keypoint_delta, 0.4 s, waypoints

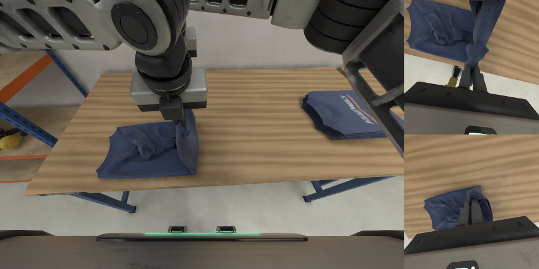R -73 242 410, -2 97 24, 100 0 8, 4. L -51 235 213, -2 97 24, 100 0 9, 8. Base. Head 0 54. Camera 1314, 0 81 58, 100 0 0

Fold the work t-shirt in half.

R536499504508501502500501499 L521500503501500497510500501 B500500541
